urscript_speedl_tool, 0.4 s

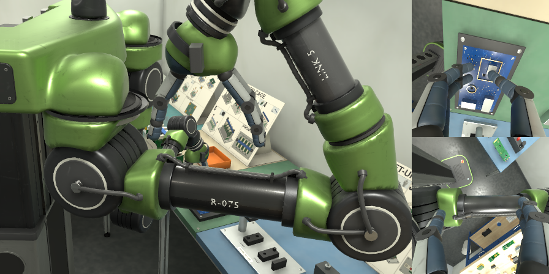R 14 228 541, 11 99 8, 99 -10 -14, 126, tips 0 -74 146, 12 74 147, -12 74 147. L 4 760 1326, -5 100 -3, 83 5 55, 25, tips 0 22 146, 12 -21 147, -12 -21 147. Base. Camera 1661, 2 40 92, 100 -6 0

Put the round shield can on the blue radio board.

speedl(in_tool([0.000, 0.000, 0.000, 0.00, 0.00, 0.00]), a=5) # right
rq_move(0) # right
set_thumb([0.000, 0.000, 0.000]) # right
set_index([0.000, 0.000, 0.000]) # right
set_middle([0.000, 0.000, 0.000]) # right
speedl(in_tool([-0.016, 0.070, -0.060, -0.18, 0.21, 0.01]), a=5) # left
rq_move(144) # left
set_thumb([0.000, 0.040, 0.000]) # left
set_index([0.000, -0.037, 0.000]) # left
set_middle([0.000, -0.036, 0.000]) # left
set_base([0.000, 0.000, 0.000])
